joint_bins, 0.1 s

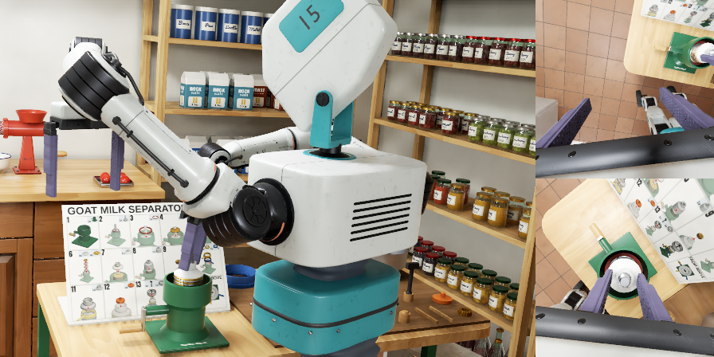R joints 103 15 -103 96 -86 74 54, 466 2 991, 16 7 -99, 44 -90 0, 46. L joints -25 135 42 93 -49 94 -149, 426 310 1208, 0 0 -100, 0 -100 0, 128. Torso joints 407. Base. Camera -799 1010 1530, 70 -69 -20, -69 -72 8

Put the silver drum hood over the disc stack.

131 128 131 128 132 131 127 91 128 128 128 128 128 128 128 255 128 128 128 128
